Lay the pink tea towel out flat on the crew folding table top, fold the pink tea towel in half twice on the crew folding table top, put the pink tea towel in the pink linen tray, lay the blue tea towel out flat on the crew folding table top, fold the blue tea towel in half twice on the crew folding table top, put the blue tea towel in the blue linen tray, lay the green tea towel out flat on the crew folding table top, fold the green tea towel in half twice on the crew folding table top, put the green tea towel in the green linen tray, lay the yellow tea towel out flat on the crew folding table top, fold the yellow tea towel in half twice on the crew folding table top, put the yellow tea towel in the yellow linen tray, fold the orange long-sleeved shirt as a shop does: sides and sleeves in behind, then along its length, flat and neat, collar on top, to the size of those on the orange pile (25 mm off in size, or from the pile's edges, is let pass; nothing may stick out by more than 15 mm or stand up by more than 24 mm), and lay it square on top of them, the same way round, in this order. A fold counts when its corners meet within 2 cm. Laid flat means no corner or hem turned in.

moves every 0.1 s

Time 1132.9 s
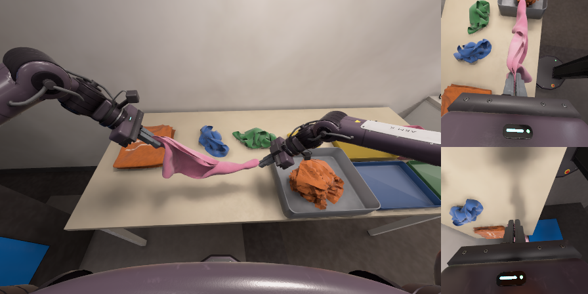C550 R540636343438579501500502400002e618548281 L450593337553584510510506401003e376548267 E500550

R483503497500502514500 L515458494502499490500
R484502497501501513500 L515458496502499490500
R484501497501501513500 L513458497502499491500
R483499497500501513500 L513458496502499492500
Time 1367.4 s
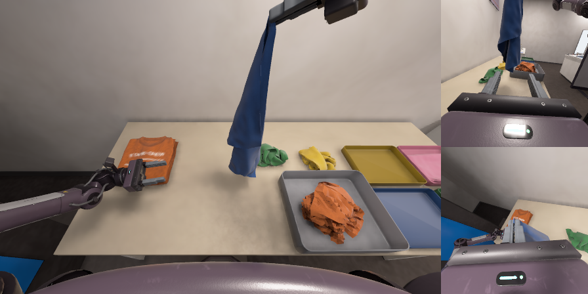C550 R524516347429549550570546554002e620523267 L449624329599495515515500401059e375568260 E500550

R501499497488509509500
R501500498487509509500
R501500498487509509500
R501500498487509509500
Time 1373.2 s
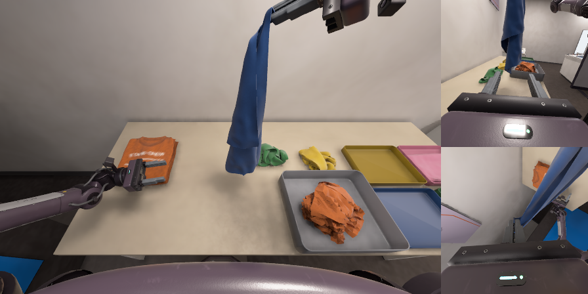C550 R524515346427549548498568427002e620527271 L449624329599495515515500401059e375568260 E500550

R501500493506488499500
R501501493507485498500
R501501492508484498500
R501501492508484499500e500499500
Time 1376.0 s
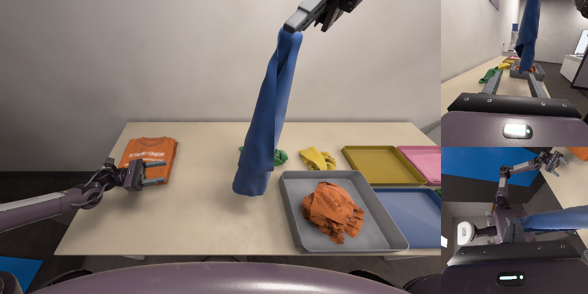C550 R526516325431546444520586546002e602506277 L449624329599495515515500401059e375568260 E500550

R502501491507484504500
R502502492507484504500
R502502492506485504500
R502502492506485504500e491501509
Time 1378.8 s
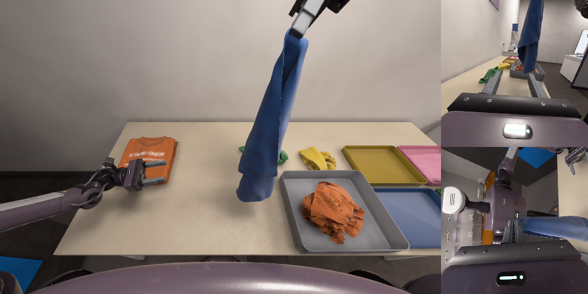C550 R527516321450550429491578561002e598506282 L449624329599495515515500401059e375568260 E500550

hold
hold
hold
hold
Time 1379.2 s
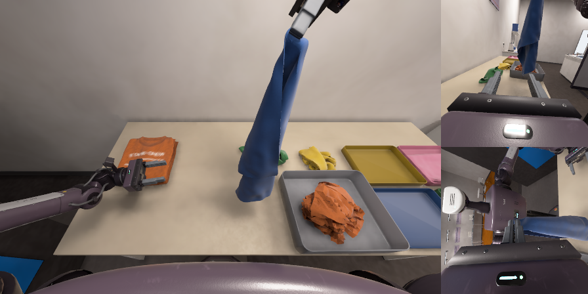C550 R527516321450550429491578561002e598506282 L449624329599495515515500401059e375568260 E500550

hold
hold
hold
hold
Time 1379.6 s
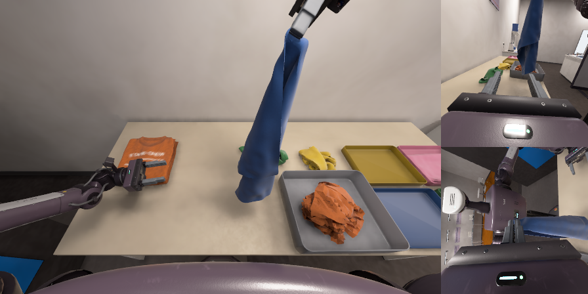C550 R527516321450550429491578561002e598506282 L449624329599495515515500401059e375568260 E500550

hold
hold
hold
hold
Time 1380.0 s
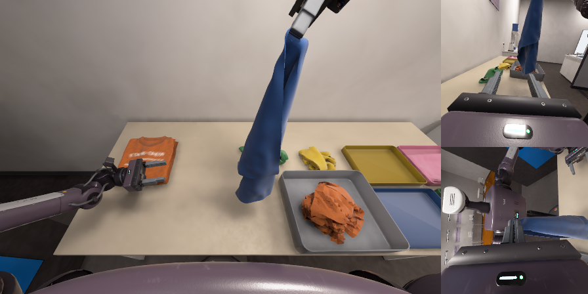C550 R527516321450550429491578561002e598506282 L449624329599495515515500401059e375568260 E500550

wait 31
R501501498502499502500
R501501498503497504500
R502501498505495507500
R502501499507493510500
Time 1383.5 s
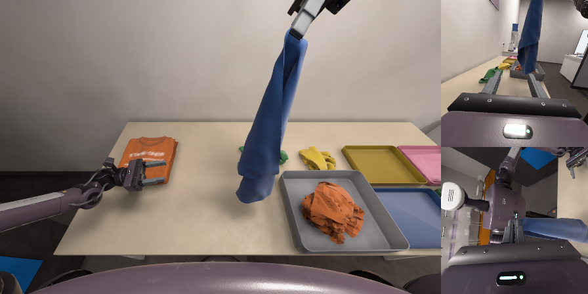C550 R527517321450550429484575564002e599506282 L449624329599495515515500401059e375568260 E500550

R501500499508491512500
R501500499509491513500
R501501498509491514500
R501501497509491514500
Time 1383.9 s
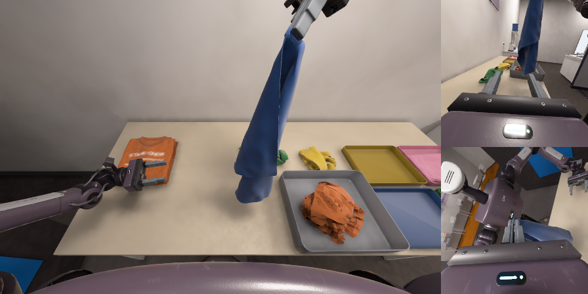C550 R527516321450550429462561570002e600510283 L449624329599495515515500401059e375568260 E500550

R501501498509491513500
R501501498509491513500
R501501498509491513500
R501501498509491513500
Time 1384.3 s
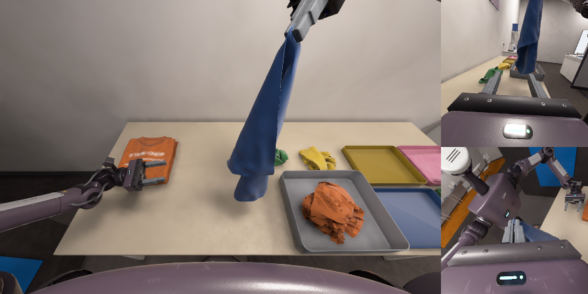C550 R527516321450550429442541570002e601513285 L449624329599495515515500401059e375568260 E500550

R502501499509491513500
R502501499509491513500
R502501498509491513500
R501501498509491513500e498503504
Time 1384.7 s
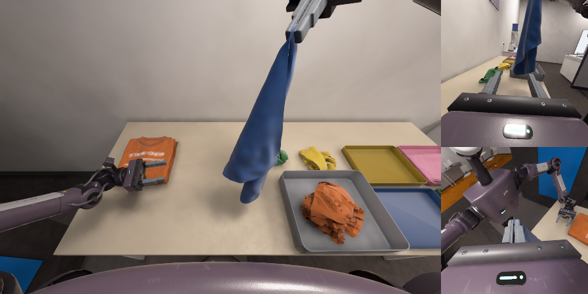C550 R527517321450549429426519565002e602516287 L449624329599495515515500401059e375568260 E500550

R501500498509491513500
R501500498509491512500
R501501498509492512500
R501501498508492512500
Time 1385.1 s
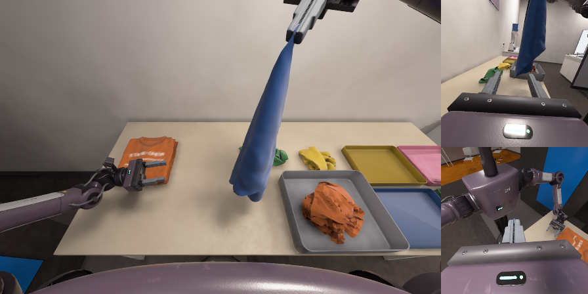C550 R527517321450550429417496555002e603518288 L449624329599495515515500401059e375568260 E500550

R501501499506494509500
R501501499504496505500
hold
hold
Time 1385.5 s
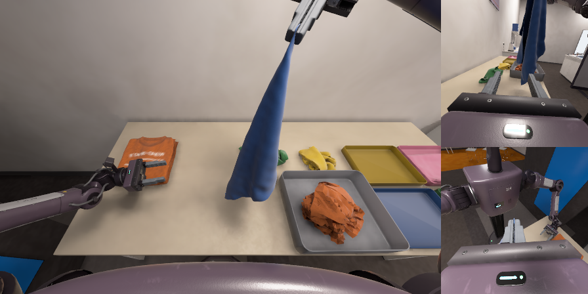C550 R527517321450550429414485549002e602520289 L449624329599495515515500401059e375568260 E500550

hold
hold
R501501498500500501500
hold
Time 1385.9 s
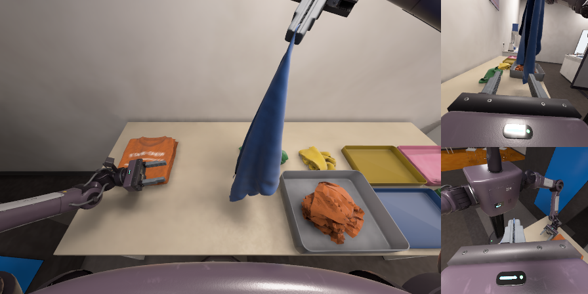C550 R527517321450550429414485549002e602520289 L449624329599495515515500401059e375568260 E500550

hold
hold
hold
hold
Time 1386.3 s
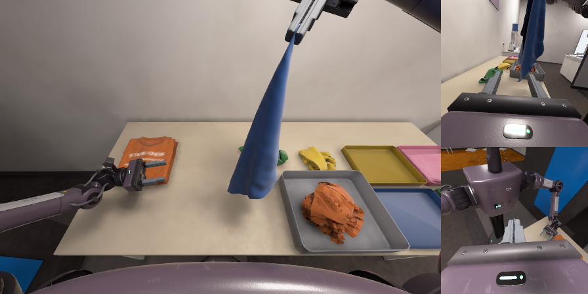C550 R527517321450549429414484549002e603520289 L449624329599495515515500401059e375568260 E500550

hold
hold
hold
hold
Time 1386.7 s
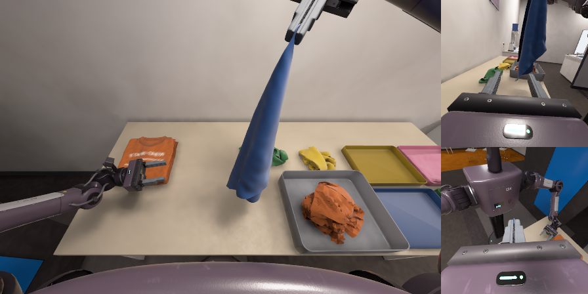C550 R527517321450549429414484549002e603520289 L449624329599495515515500401059e375568260 E500550

hold
hold
hold
hold
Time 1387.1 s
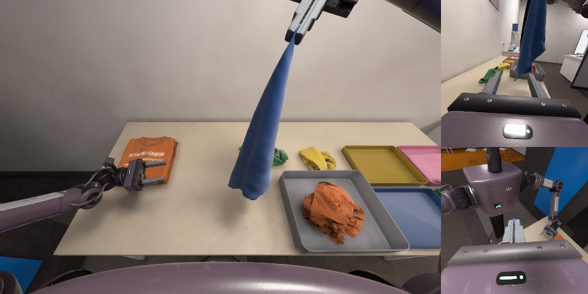C550 R527517321450549429414484549002e603520289 L449624329599495515515500401059e375568260 E500550

hold
hold
hold
hold
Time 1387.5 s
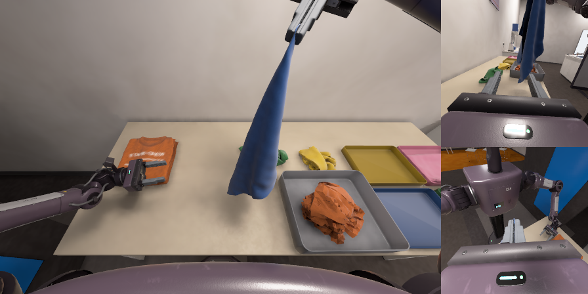C550 R527517321450549429414484549002e603520289 L449624329599495515515500401059e375568260 E500550

hold
hold
hold
hold
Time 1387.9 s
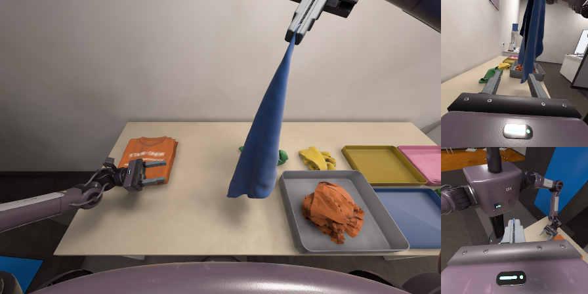C550 R527517321450549429414484549002e603520289 L449624329599495515515500401059e375568260 E500550

hold
hold
hold
hold
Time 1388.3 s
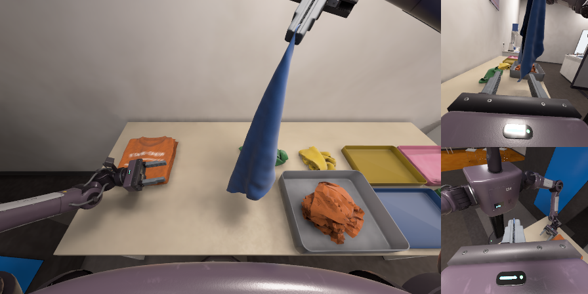C550 R527517321450549429414484549002e603520289 L449624329599495515515500401059e375568260 E500550

hold
hold
hold
hold
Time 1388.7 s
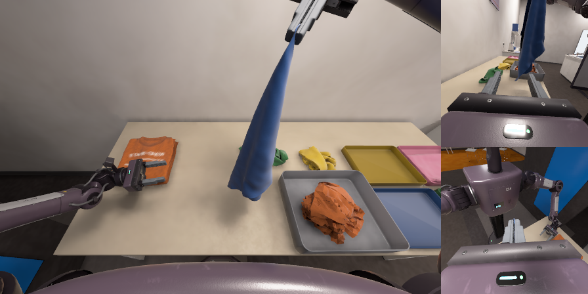C550 R527517321450549429414484549002e603520289 L449624329599495515515500401059e375568260 E500550

hold
hold
hold
hold
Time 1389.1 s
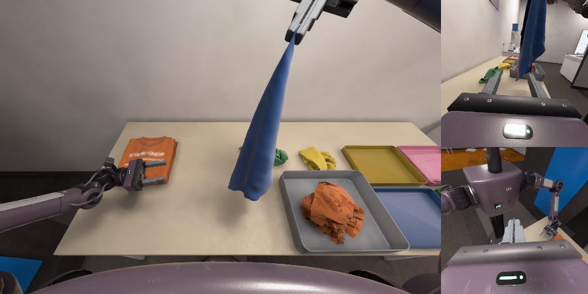C550 R527517321450549429414484549002e603520289 L449624329599495515515500401059e375568260 E500550

hold
hold
hold
hold
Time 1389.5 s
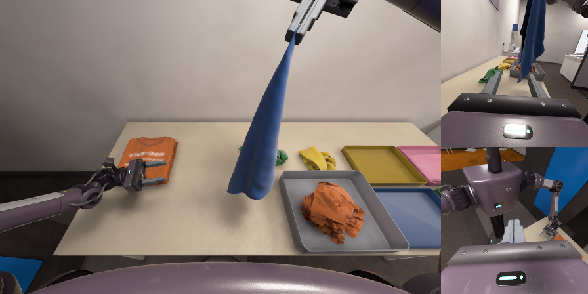C550 R527517321450549429414484549002e603520289 L449624329599495515515500401059e375568260 E500550

hold
hold
hold
hold
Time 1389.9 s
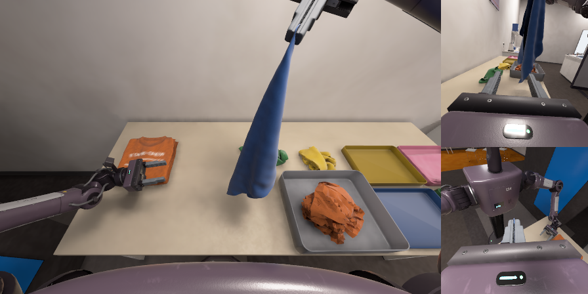C550 R527517321450549429414484549002e603520289 L449624329599495515515500401059e375568260 E500550

hold
hold
hold
hold
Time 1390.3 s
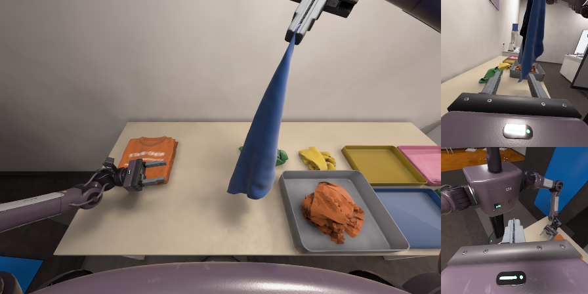C550 R527517321450549429414484549002e603520289 L449624329599495515515500401059e375568260 E500550

hold
hold
hold
hold
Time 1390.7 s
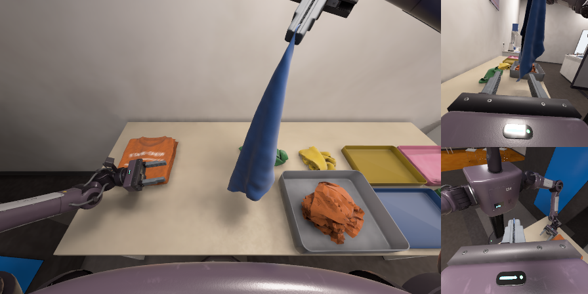C550 R527517321450549429414484549002e603520289 L449624329599495515515500401059e375568260 E500550

hold
hold
hold
hold
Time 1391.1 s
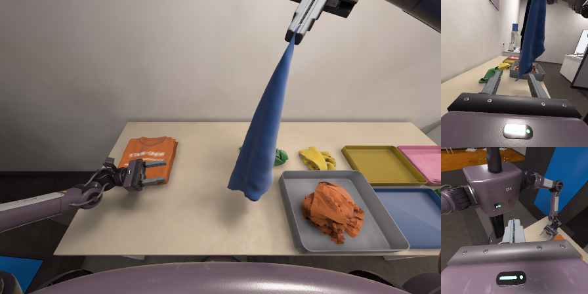C550 R527517321450549429414484549002e603520289 L449624329599495515515500401059e375568260 E500550

hold
hold
hold
hold
hold
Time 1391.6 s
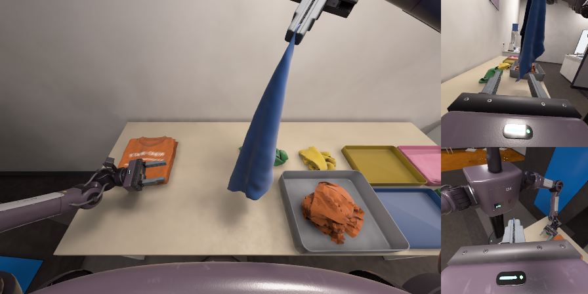C550 R527517321450549429414484549002e603520289 L449624329599495515515500401059e375568260 E500550

hold
hold
hold
hold
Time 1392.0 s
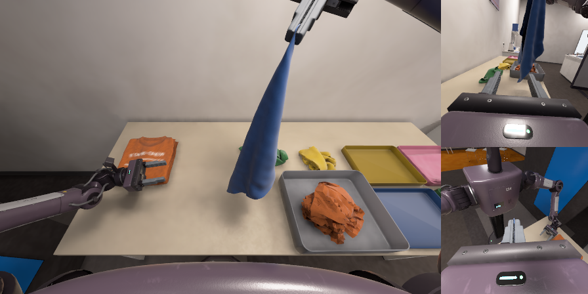C550 R527517321450549429414484549002e603520289 L449624329599495515515500401059e375568260 E500550

hold
hold
hold
hold
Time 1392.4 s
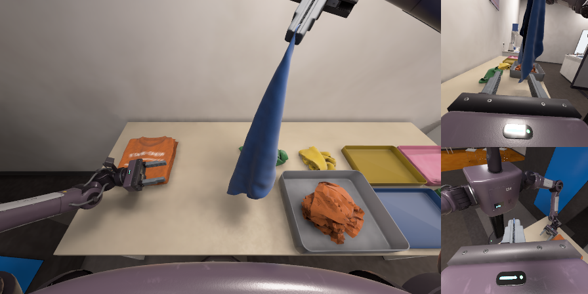C550 R527517321450549429414484549002e603520289 L449624329599495515515500401059e375568260 E500550

hold
hold
hold
hold
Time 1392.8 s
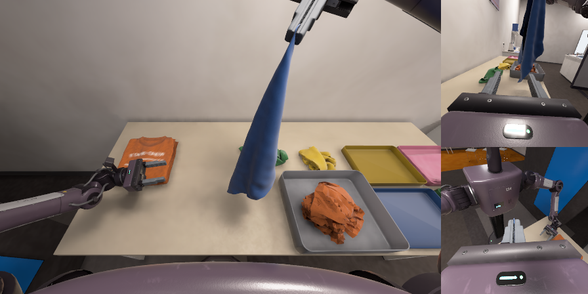C550 R527517321450549429414484549002e603520289 L449624329599495515515500401059e375568260 E500550

hold
hold
hold
hold
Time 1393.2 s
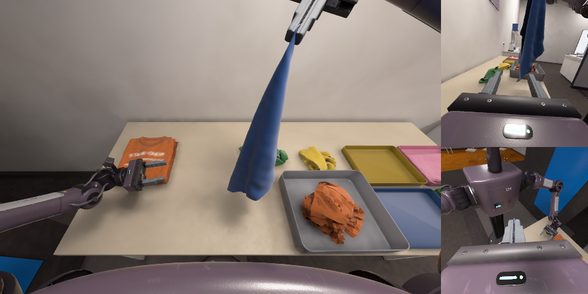C550 R527517321450549429414484549002e603520289 L449624329599495515515500401059e375568260 E500550

hold
hold
hold
hold
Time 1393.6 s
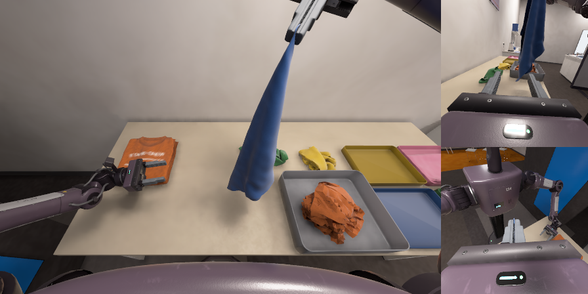C550 R527517321450549429414484549002e603520289 L449624329599495515515500401059e375568260 E500550

hold
hold
hold
hold
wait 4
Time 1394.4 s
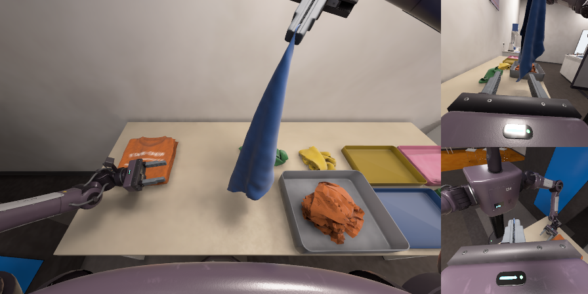C550 R527517321450549429414484549002e603520289 L449624329599495515515500401059e375568260 E500550

hold
hold
hold
hold
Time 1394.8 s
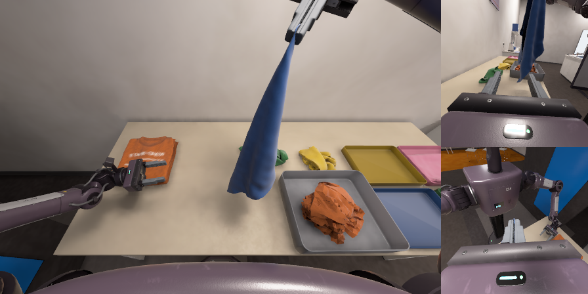C550 R527517321450549429414484549002e603520289 L449624329599495515515500401059e375568260 E500550

hold
hold
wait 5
L503503499500500501500
L508507498500501502500
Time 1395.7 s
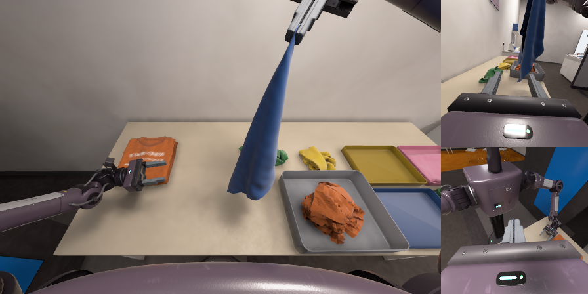C550 R527517321450549429414484549002e603520289 L450624329599496515515500401059e375568260 E500550

L516513497500501504500
R502501499 L523519497500502506500e505497516
L527523498499502507500
L528525499499502508500
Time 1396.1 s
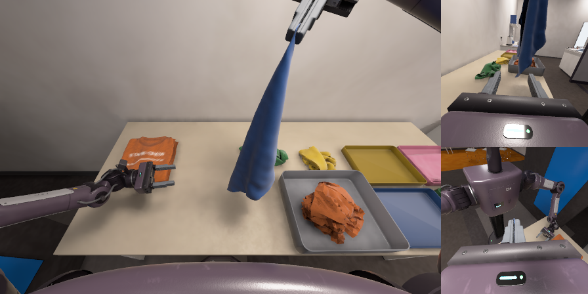C550 R527517321450549429414484549002e602520289 L458631329599503512512500401059e377567266 E500550

L528527497499503508500
L527527496500503508500
L528526496500502508500
L528525496499502508500
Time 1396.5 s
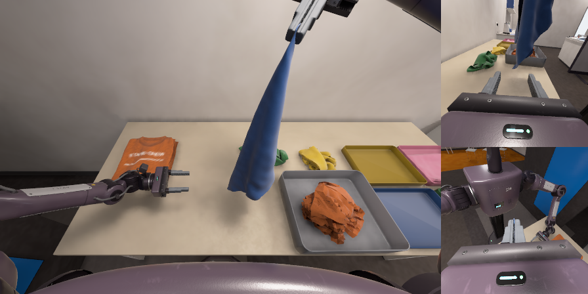C550 R527517321450549429414484549002e602520289 L470643327599515508508501400059e382570274 E500550

L528523497499502507500
L525521497499502507500
L518516497500501505500e511500514
L510509498500501503500e507499510
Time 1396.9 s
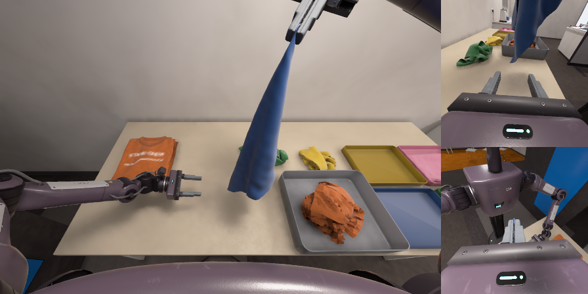C550 R527517321450549429414484549002e602520288 L481652327597524505505500400059e387572280 E500550

hold
L501502499
hold
hold
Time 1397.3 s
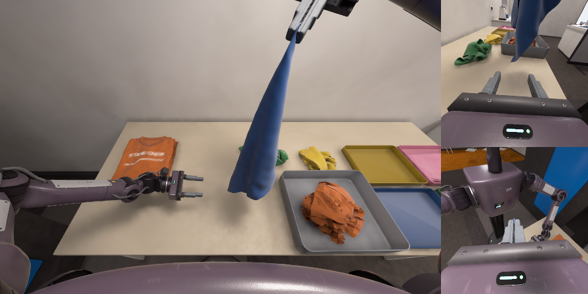C550 R527516321450549429414484549002e602520289 L482652326597525505505500400059e388572282 E500550

L500500499
L501500499
L504501499
L509502498500500500503
L516504498
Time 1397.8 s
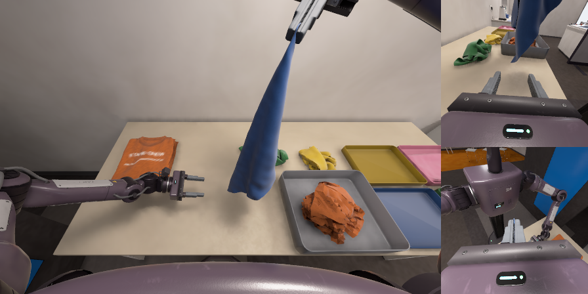C550 R527516321450549429414484549002e602520289 L484653326597525505505500400059e389572282 E500550

L523505498
L527505498
L527505497500500500496
L526506497
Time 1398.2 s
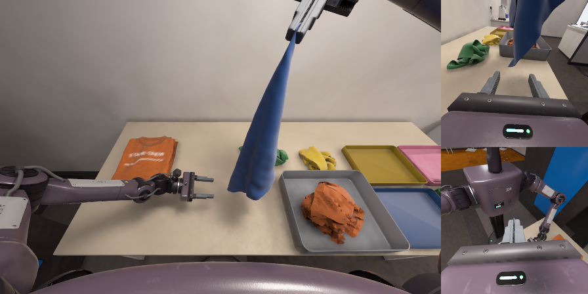C550 R527516321450549429414484549002e602520288 L494655326597525504505500400062e393576285 E500550

L525506499
L522505500e514504510
L519505500
L517505499
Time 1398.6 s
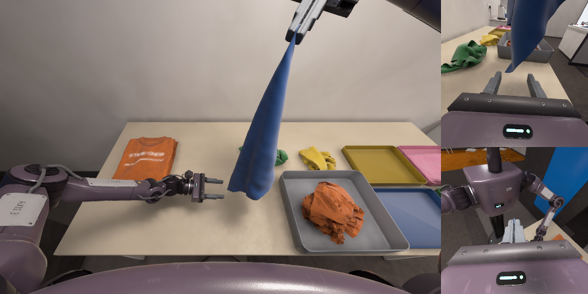C550 R527517321450549429414484549002e602520288 L504657326597525504505500400056e399580289 E500550

L516506499
L516505499
L516505499
L515505499
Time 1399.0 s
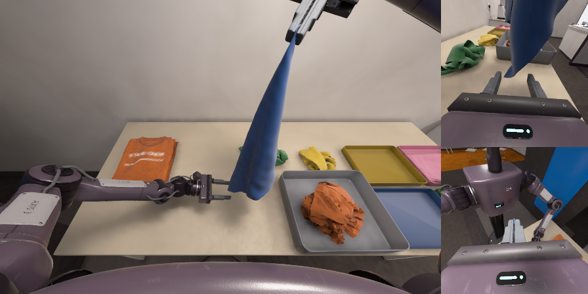C550 R527517321450549429414484549002e602520288 L511659326597525505505500400056e404584291 E500550

L513504499
L509503499
L505502499
hold
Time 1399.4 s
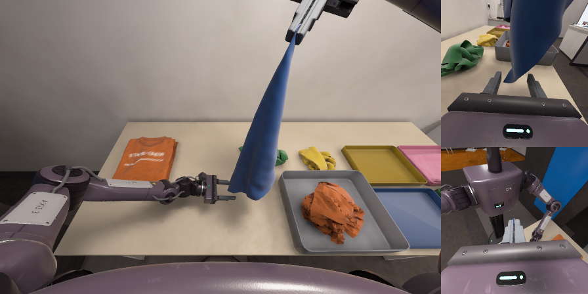C550 R527517321450549429414484549002e602520288 L516660326597525504505500400056e406585291 E500550

hold
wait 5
L499501499501500500460
L499501499501500500460
L499501499500500500460
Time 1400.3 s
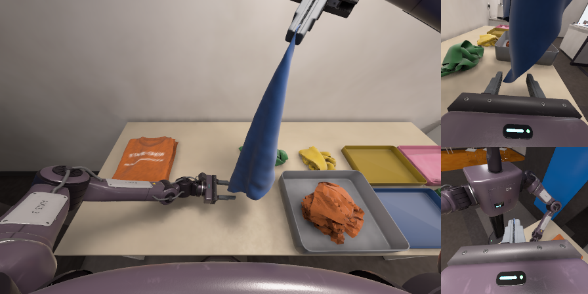C550 R527517321450549429414484549002e602520288 L516660326597525505505500400045e406585291 E500550

L500500499500500500460
L500500500500500500462
hold
L500501499
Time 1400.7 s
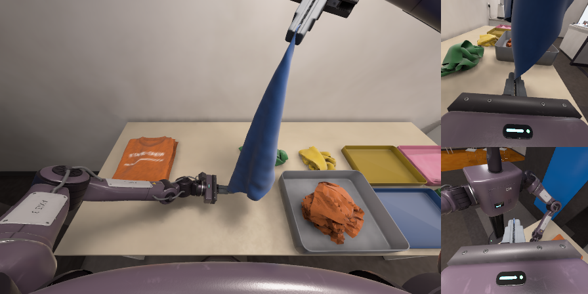C550 R527517321450549429414484549002e602520288 L516660326597525505505500400002e406585291 E500550

hold
hold
hold
hold
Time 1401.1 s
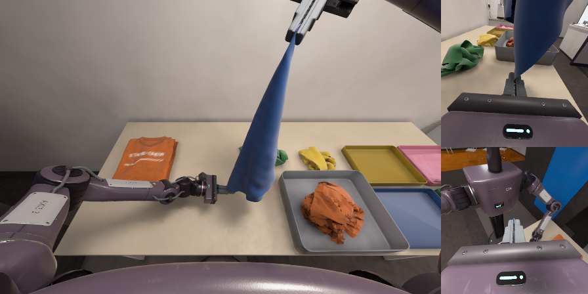C550 R527517321450549429414484549002e602520288 L516660326597525505505500400002e406585291 E500550

hold
hold
hold
hold
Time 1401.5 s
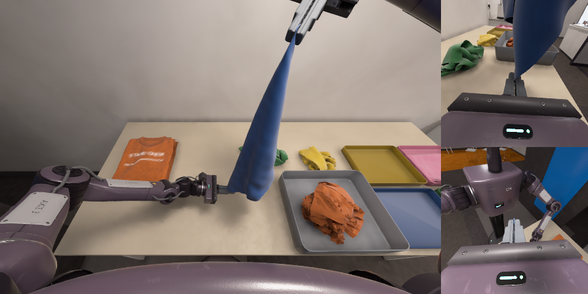C550 R527517321450549429414484549002e602520288 L516660326597525505505500400002e406585291 E500550

hold
hold
hold
hold
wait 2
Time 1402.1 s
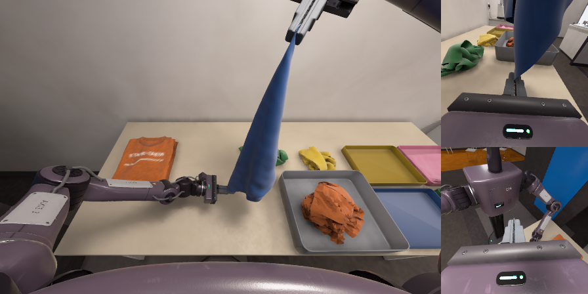C550 R527517321450549429414484549002e602520288 L516660326597525505505500400002e406585291 E500550

hold
hold
hold
hold
